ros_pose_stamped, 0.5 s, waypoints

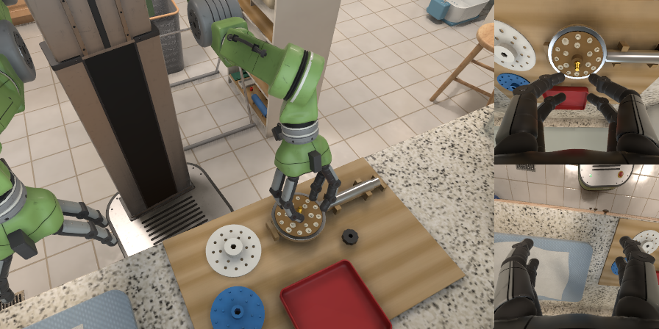R 441 -254 1043, 0 0 -100, 0 100 0, 126, tips 18 -74 147, 18 74 147, -18 74 147, -18 -74 147. L 544 142 959, 37 -5 -93, 15 99 0, 35, tips 18 25 146, 18 -26 146, -18 -25 146, -18 25 146. Camera 759 -141 1531, -50 34 -80, 56 83 1
right_pose: {position: {x: 0.4410, y: -0.2541, z: 1.0428}, orientation: {x: 0.000, y: -1.000, z: 0.000, w: 0.001}}
right_gripper: {position: 0.1261}
right_thumb: {thumb_x: 0.0184, thumb_y: -0.0739, thumb_z: 0.1467}
right_index: {index_x: 0.0184, index_y: 0.0737, index_z: 0.1467}
right_middle: {middle_x: -0.0184, middle_y: 0.0737, middle_z: 0.1467}
right_ring: {ring_x: -0.0184, ring_y: -0.0737, ring_z: 0.1467}
left_pose: {position: {x: 0.5442, y: 0.1419, z: 0.9591}, orientation: {x: 0.072, y: 0.979, z: -0.014, w: 0.192}}
left_gripper: {position: 0.0346}
left_thumb: {thumb_x: 0.0181, thumb_y: 0.0251, thumb_z: 0.1464}
left_index: {index_x: 0.0184, index_y: -0.0256, index_z: 0.1463}
left_middle: {middle_x: -0.0184, middle_y: -0.0253, middle_z: 0.1465}
left_ring: {ring_x: -0.0184, ring_y: 0.0254, ring_z: 0.1464}

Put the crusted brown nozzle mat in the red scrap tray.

right_pose: {position: {x: 0.4409, y: -0.2539, z: 1.0428}, orientation: {x: 0.000, y: -1.000, z: 0.000, w: 0.000}}
right_index: {index_x: 0.0184, index_y: 0.0736, index_z: 0.1467}
right_middle: {middle_x: -0.0184, middle_y: 0.0736, middle_z: 0.1467}
right_ring: {ring_x: -0.0184, ring_y: -0.0736, ring_z: 0.1467}
left_pose: {position: {x: 0.5451, y: 0.1414, z: 0.9270}, orientation: {x: 0.071, y: 0.979, z: -0.014, w: 0.192}}
left_gripper: {position: 0.0265}
left_thumb: {thumb_x: 0.0181, thumb_y: 0.0211, thumb_z: 0.1464}
left_index: {index_x: 0.0184, index_y: -0.0216, index_z: 0.1463}
left_middle: {middle_x: -0.0184, middle_y: -0.0203, middle_z: 0.1465}
left_ring: {ring_x: -0.0184, ring_y: 0.0204, ring_z: 0.1464}
